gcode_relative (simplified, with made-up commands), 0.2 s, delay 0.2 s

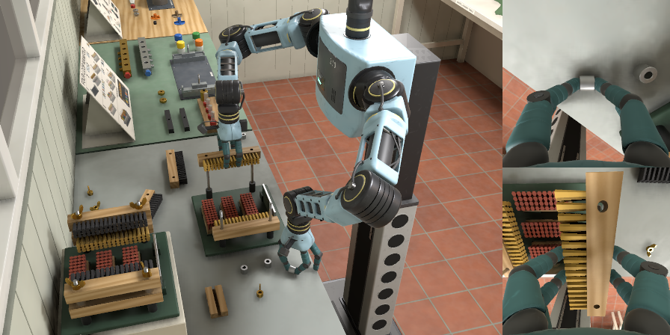R 379 -94 172, 1 0 -100, -1 -100 0, 51, tips 19 -32 130, 19 36 131, -19 36 131, -19 -32 131. L 268 231 17, 1 0 -100, 71 -71 0, 11, tips 19 15 134, 19 -13 132, -19 -51 131, -19 51 132. Base. Camera 632 1227 1115, -19 -78 -59, -97 24 -1

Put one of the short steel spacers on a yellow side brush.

T1 G91 G1 X0.0 Y0.4 Z-0.9 A0.0 B0.0 C0.0 S36.5
T2 G91 G1 X0.0 Y0.0 Z0.0 A0.0 B0.0 C0.0 S0.0
T2 M100 (thumb) 0.0 9.7 1.0
